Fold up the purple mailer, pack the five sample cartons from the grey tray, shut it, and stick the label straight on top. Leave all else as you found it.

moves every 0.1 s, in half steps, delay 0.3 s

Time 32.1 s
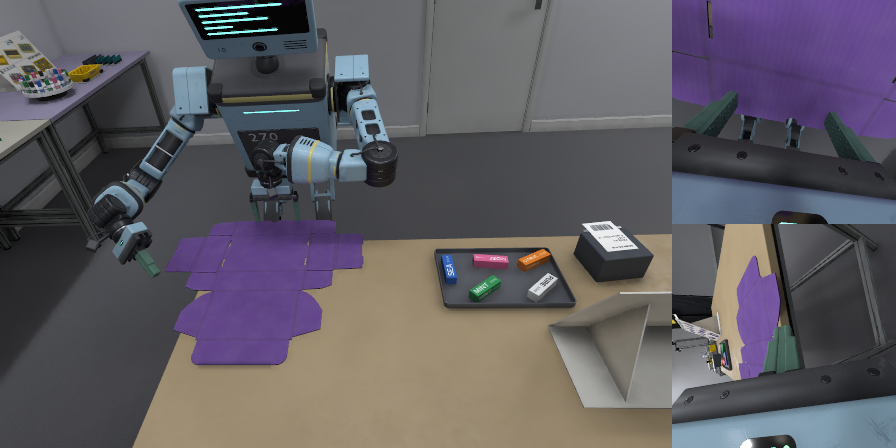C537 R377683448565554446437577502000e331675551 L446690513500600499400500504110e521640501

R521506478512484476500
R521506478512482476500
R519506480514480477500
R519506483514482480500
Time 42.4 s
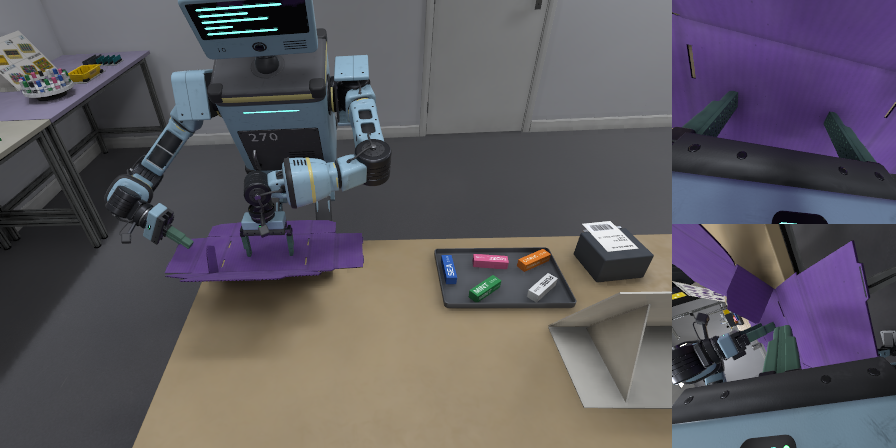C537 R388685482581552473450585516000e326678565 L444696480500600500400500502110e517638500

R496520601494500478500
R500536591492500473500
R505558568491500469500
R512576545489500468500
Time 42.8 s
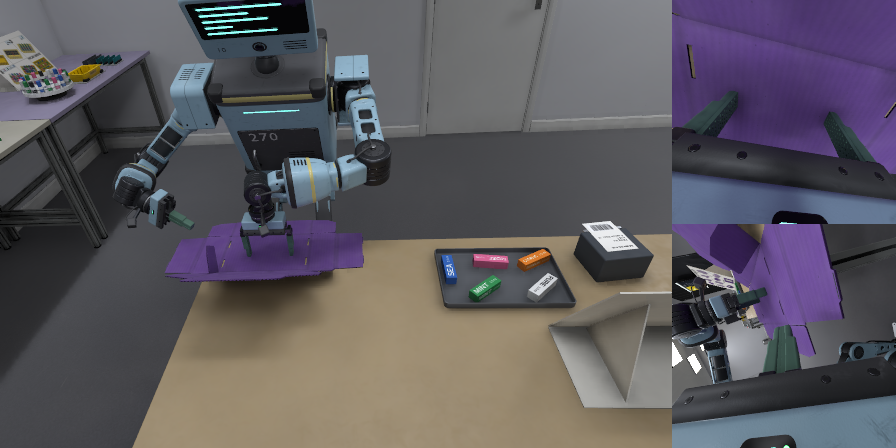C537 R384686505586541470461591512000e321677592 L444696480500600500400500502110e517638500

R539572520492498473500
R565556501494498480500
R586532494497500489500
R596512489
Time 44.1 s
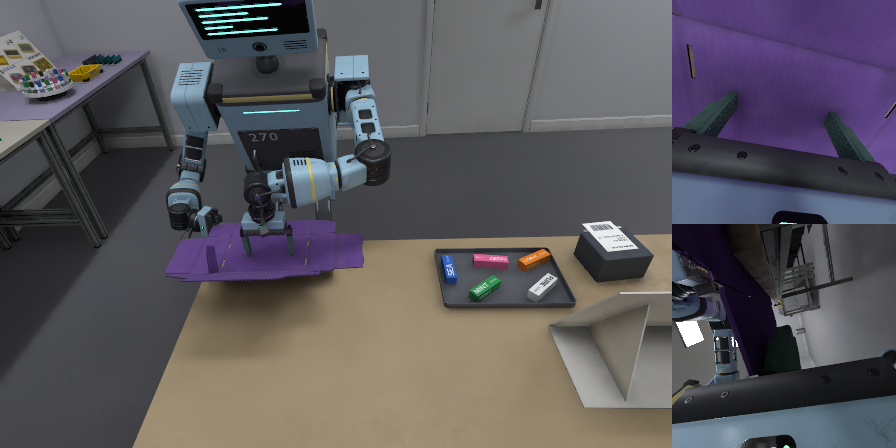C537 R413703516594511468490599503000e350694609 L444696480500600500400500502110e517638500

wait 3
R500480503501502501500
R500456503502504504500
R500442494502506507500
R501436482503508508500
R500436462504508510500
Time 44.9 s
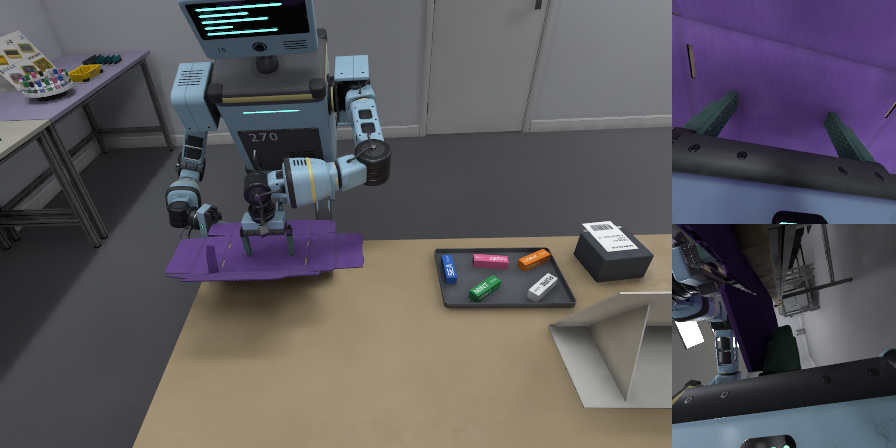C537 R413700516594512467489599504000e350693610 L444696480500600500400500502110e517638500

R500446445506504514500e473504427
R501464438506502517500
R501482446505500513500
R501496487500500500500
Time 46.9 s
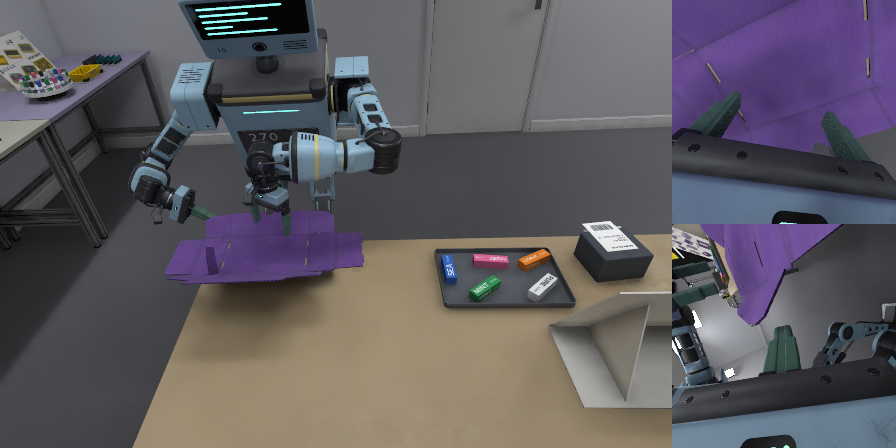C537 R395691519587548487452587507000e324678599 L447679489496600500419497559100e523629500

L505500527499536501495
L505500530499536501500
L506500531499536504500
L508502530499534504500
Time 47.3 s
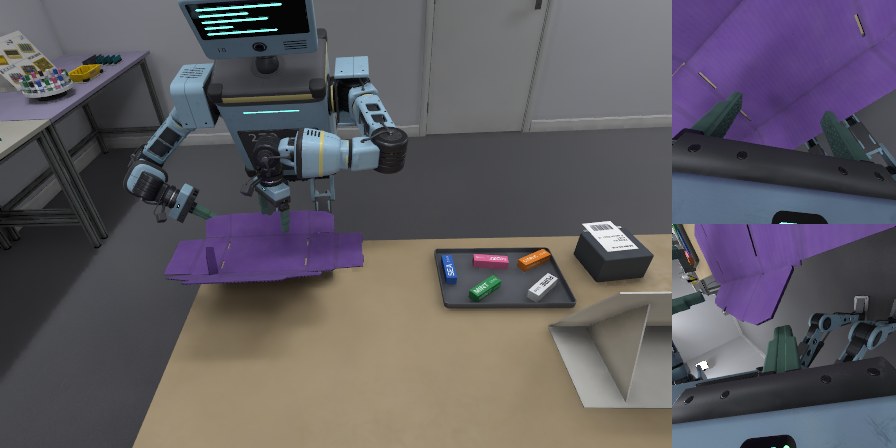C537 R396691519581559499441581501000e319675588 L448678495493600499439496579095e527629501

L506502528496534504496
L504500528496536504500
L505500527497536506500
L505500524497534509500e521500507
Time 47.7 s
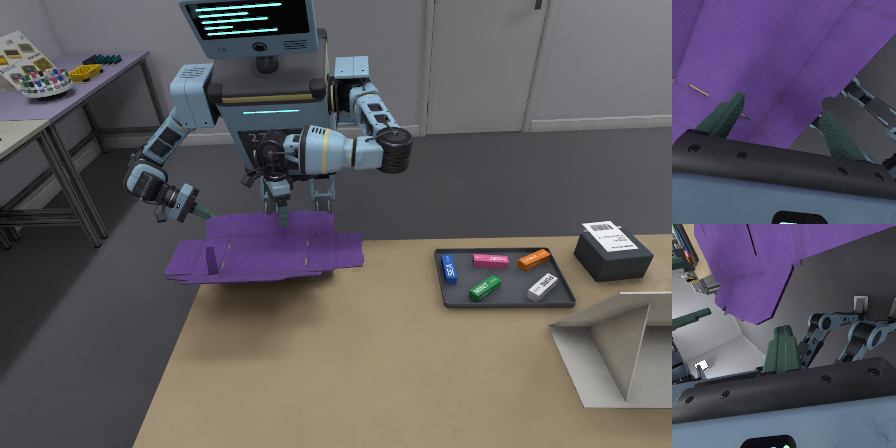C537 R396691519581559499441581501000e319675588 L449678501490600500463496593091e530630501

L503506520495532511497
L497530511495526520500
L492558506498518528500
L489570503498510528500
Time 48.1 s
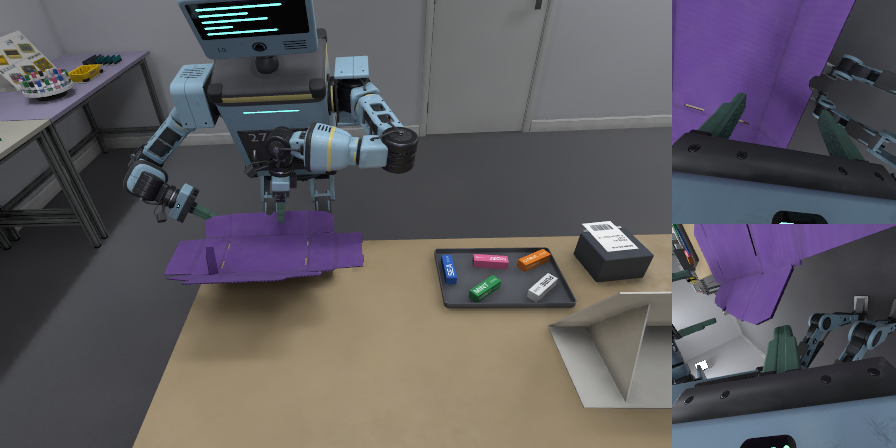C537 R396691519581559499441581501000e319675588 L450678507485599500490498599088e534631503

L489564500498502523495
L491540497499500513500
L497514494502500504485
L500502494
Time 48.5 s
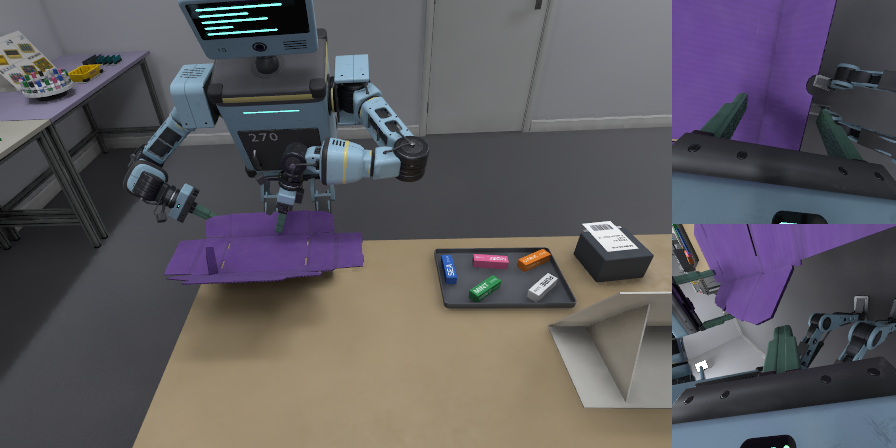C537 R397691519581559499441581501000e319675588 L448690508466594500502500600083e543641508

L500500494500500500484
L498500496
L498500496500498500484
L500500494
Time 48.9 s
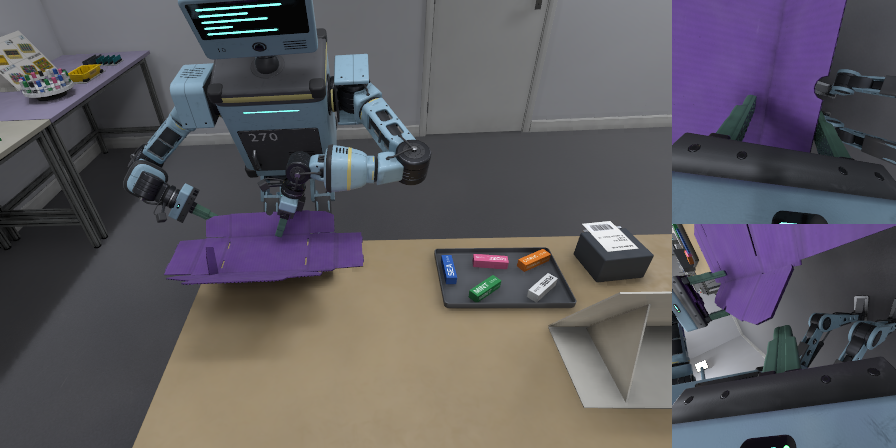C537 R396691519581559499441581501000e319675588 L448694507463593501502500600061e545645510

L501502496500500500482
L500504494
L500510497504500498490
L500510497504500498490
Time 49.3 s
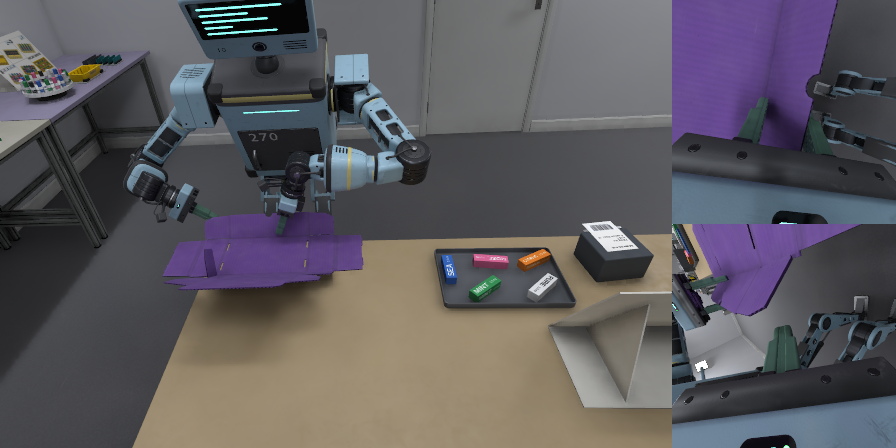C537 R396691519581559499441581501000e319675588 L447693506462593500501501600036e544645510

L500510500504502498490
L501510501503502500491
L500510503503500500492
L500510506504500498494
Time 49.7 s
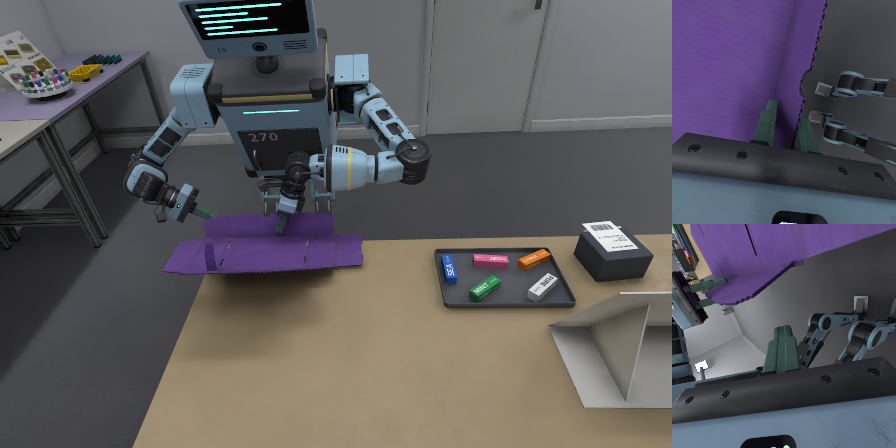C537 R396691519581559499441581501000e319675588 L447693504462593499501501600016e544644510

L500506503
hold
hold
hold
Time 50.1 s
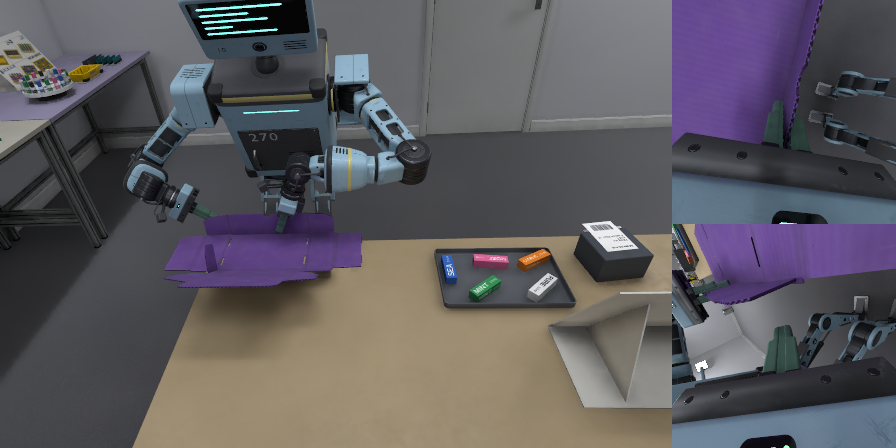C537 R396691519581559499441581501000e319675588 L447693504462593500501501600004e544645510

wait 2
R501498501
hold
R500500500
hold
R501500496
R508490472
R511482447
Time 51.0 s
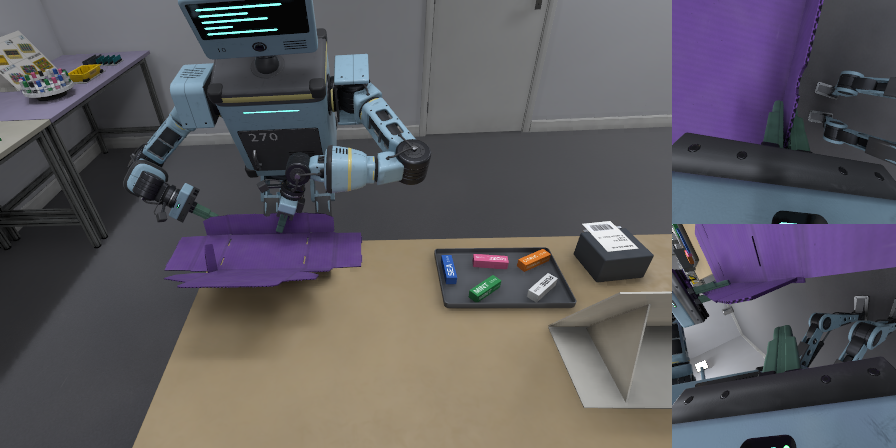C537 R397691519581559499441581501000e319675588 L447693504463593500501501600004e544645510

R510486440
R508494442
R511496442
R516496443
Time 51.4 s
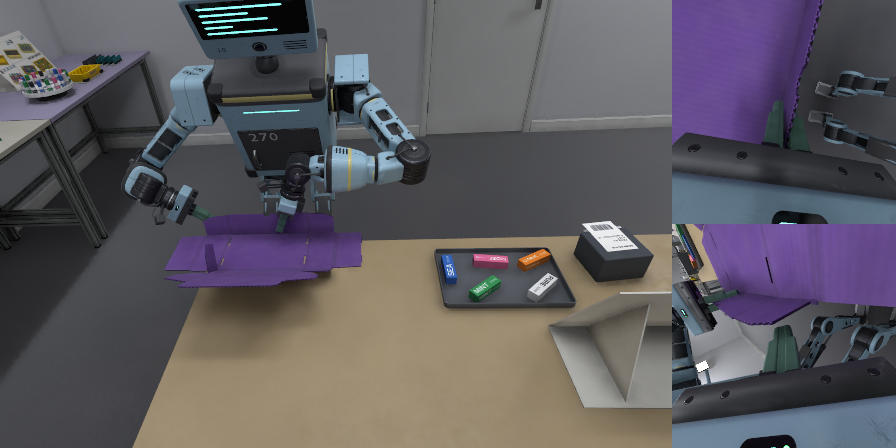C537 R398689512581559499441581501000e321676581 L447693504463593500501501600004e544645510

R530498448
R544498456
R556498473
R561498489
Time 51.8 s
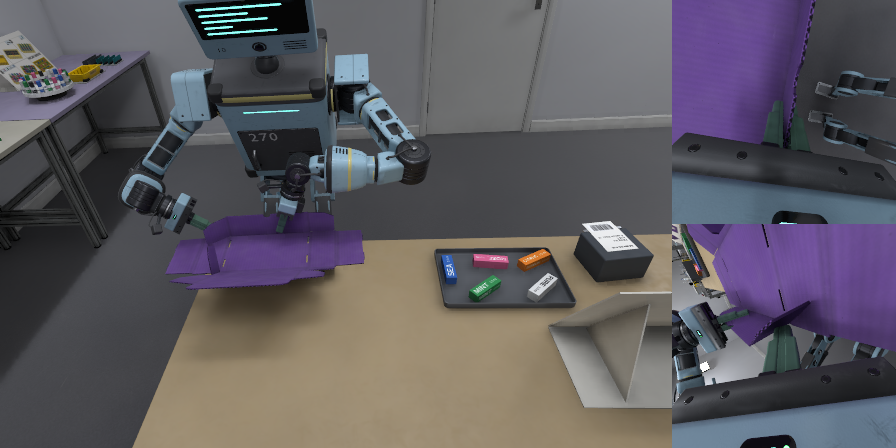C537 R401688499581559499441581501000e325678568 L448693504463593500501501600005e544645510

R558500506
R554502521
R541502536
R522502538501500499500
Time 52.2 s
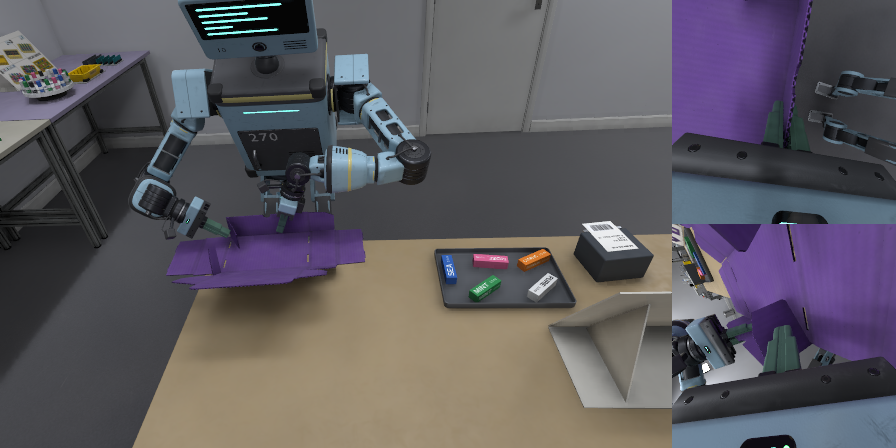C537 R414688494580560499440580500000e333681558 L448693504463593500501501600004e544645510

R497500503
R475498462
R451498453
R431498465
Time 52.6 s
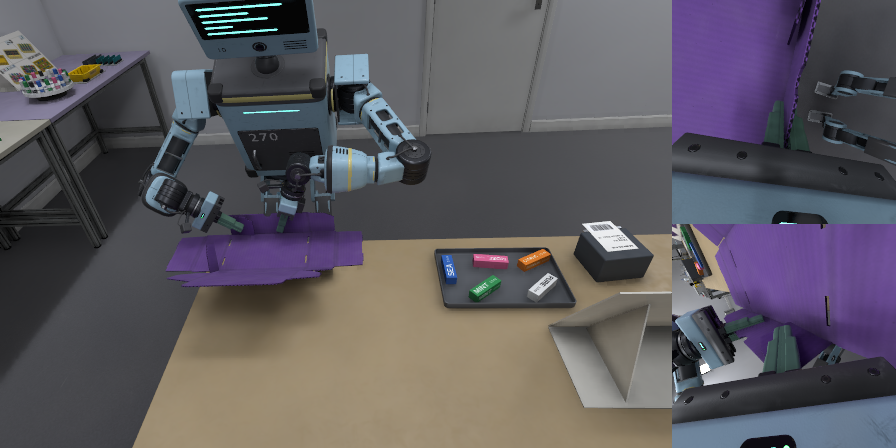C537 R421688501581559499441581501000e335684560 L448694505463593500501501600004e545645510

R416498481e469484518
R408500495499502499500
R404502508500504497500
R407504517498510496500
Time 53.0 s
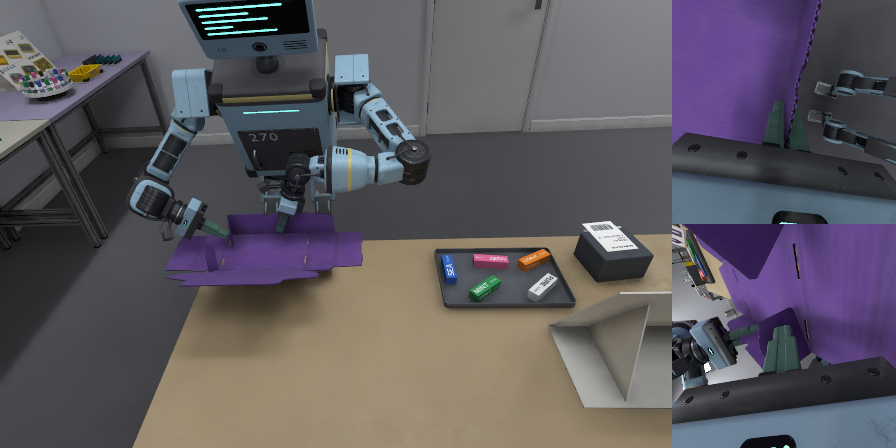C537 R409688492581559499441581501000e332681558 L448694505463593500502500600003e544645510

R419508530498518490500
R435510543500524486500
R449510548498528484500
R463510548495530485500
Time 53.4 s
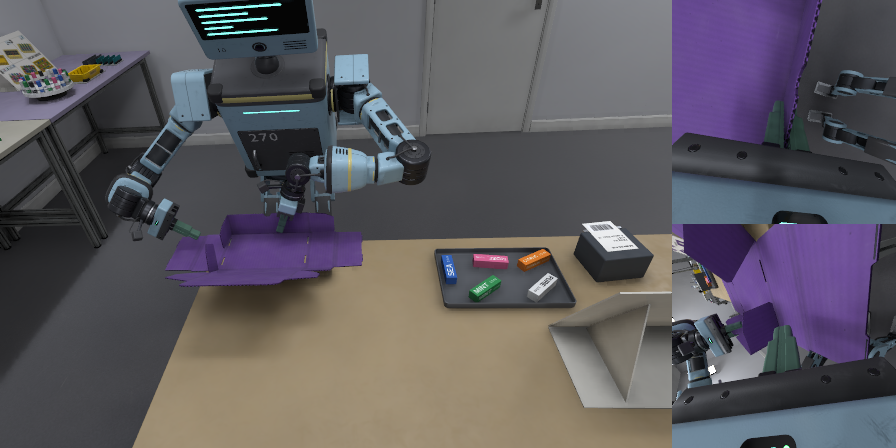C537 R388688495583556494444583504000e323676568 L448694505463593500502500600003e544645510

R473510549495530485500
R479510546497528486500
R488508527497516492500
R496504507
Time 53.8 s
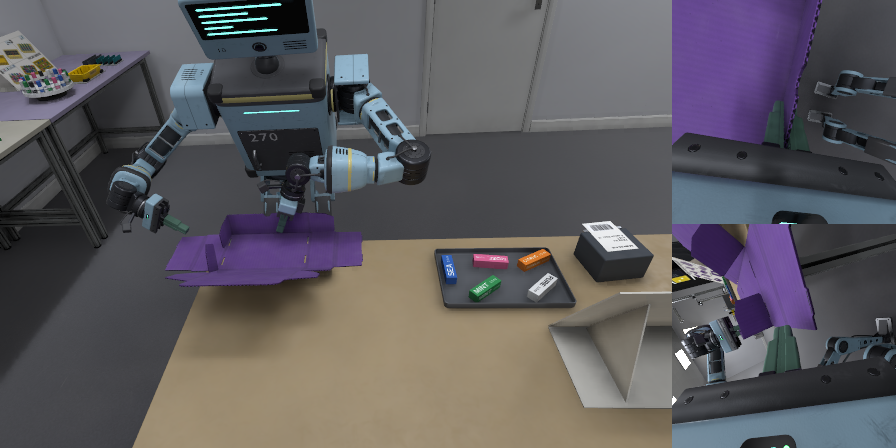C537 R377690505585546474456589513000e320675592 L448694505463593500502500600004e544645510

hold
hold
R494530500500504497500
R490558499498508496500
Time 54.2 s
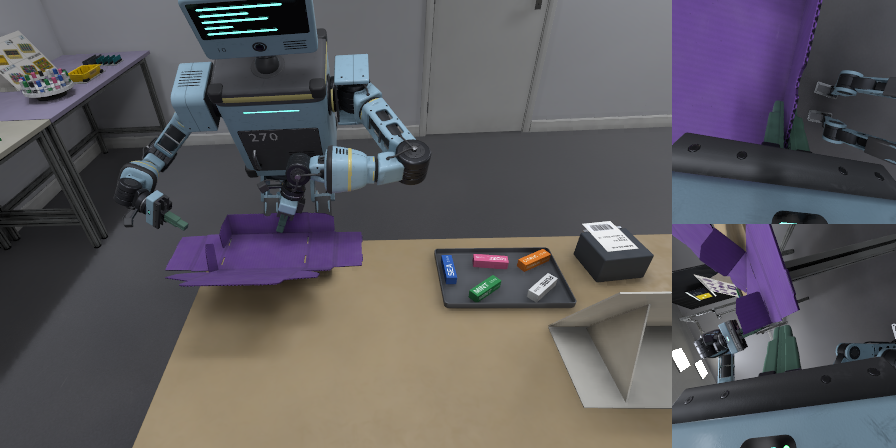C537 R375692510584541464462591515000e325677606 L448694505463593500501500600004e544645510

R496556490498508496500
R505538480500506497500
R513520469
R519502466
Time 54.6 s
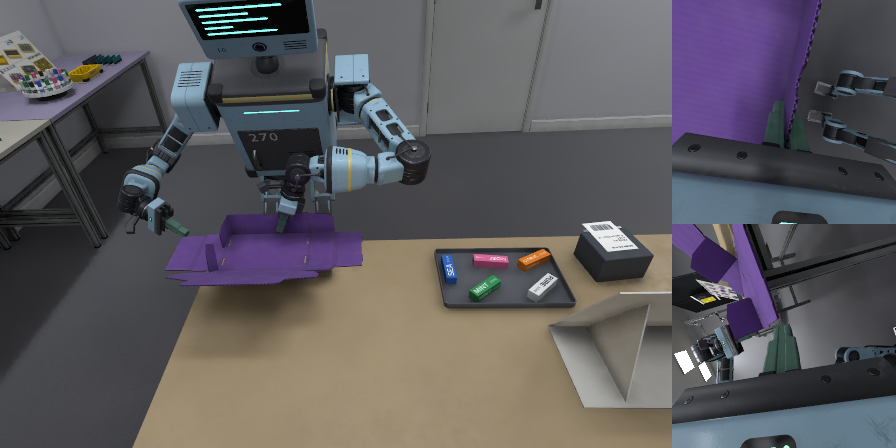C537 R374699510584538461465592516000e328679608 L448694505463593500501500600004e544645510

R509480479
R498460493497500500500e493496493
R499448499490492504500e490494488
R504448496485484507500e482492475
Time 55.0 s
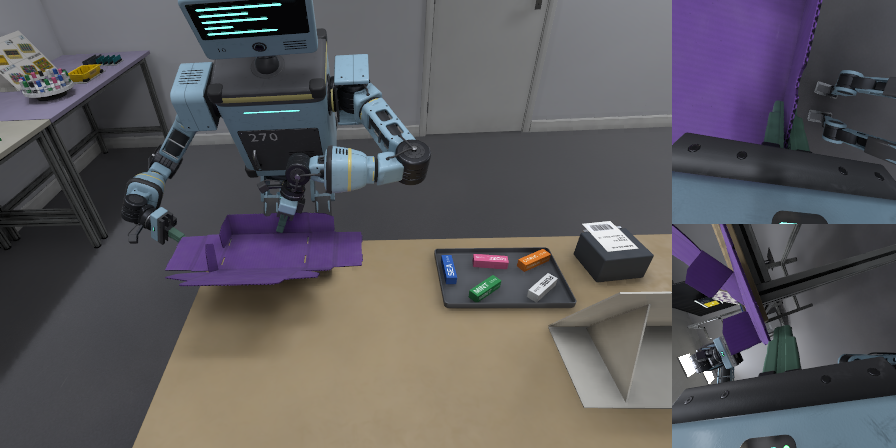C537 R377702504583538460466593517000e330683603 L448694505463593500501500600004e544645510

R507454490478478509500e482492464
R510462487475474509500
R509470484475474509500
R508476480475474509514
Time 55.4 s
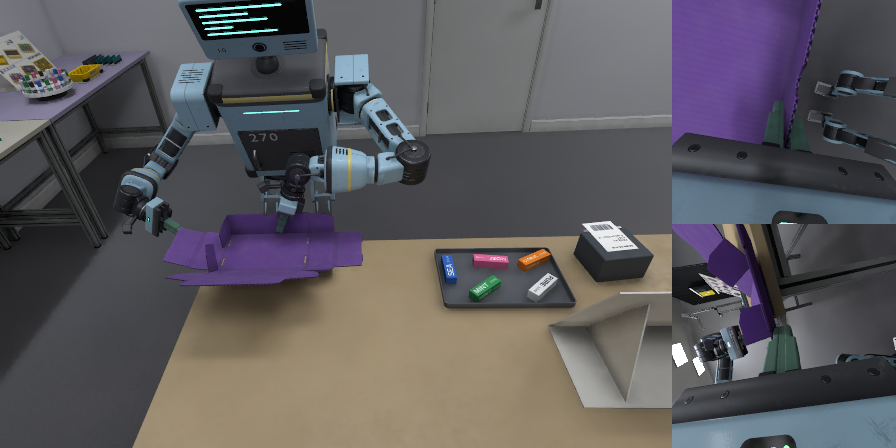C537 R377692503585538463462592506000e327681600 L447694505463593500501500600004e544645510

R509480476475474509509
R509486470475476506517
R509488467475476506500
R509490464475474506521
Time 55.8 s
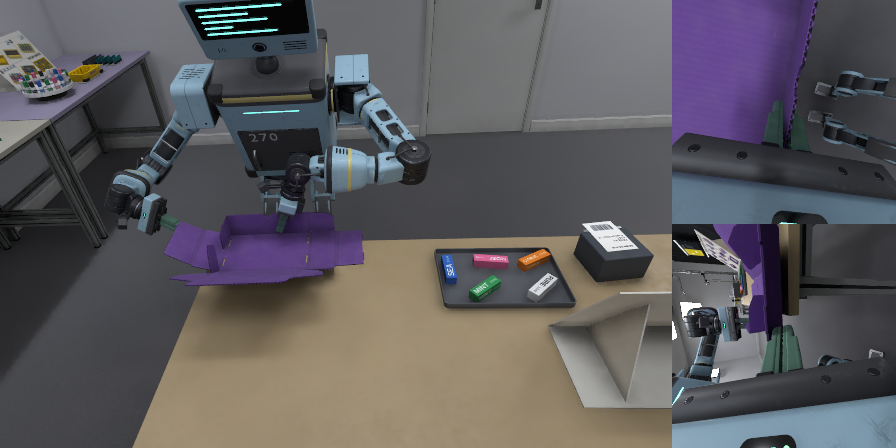C537 R379685499589538474457588479009e325680590 L448693504463593500501501600004e544645510

R509492459476474505500
R509494456475474503512
R507496452475474503500
R509496447476474502515
